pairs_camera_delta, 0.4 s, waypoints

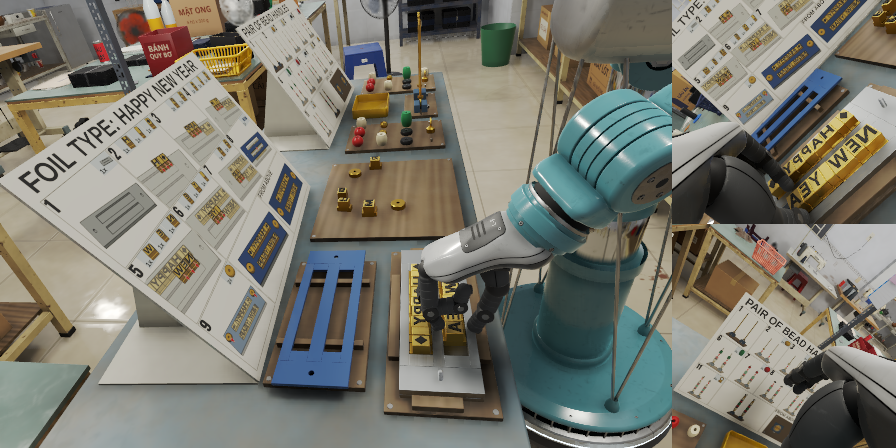R 85 -501 813, 13 82 56, -92 -12 38, 96, tips 15 -12 123, 21 106 124, 4 106 125. L 126 101 439, 9 83 55, 99 0 -16, 12, tips 15 -28 125, 16 -65 126, 7 -44 68. Base. Camera 379, -13 -82 -56

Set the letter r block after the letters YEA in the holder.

R: position x=+0 y=+0 z=+0 | L: position x=-3 y=-18 z=-10 rotation rx=+0.1 ry=+0.8 rz=+0.7 grip=-1 thumb thumb_x=+0 thumb_y=-1 thumb_z=+0 index index_x=+0 index_y=+0 index_z=+0 middle middle_x=+0 middle_y=+1 middle_z=+4 | base forward=+0 left=+0 turn_left=+0.0
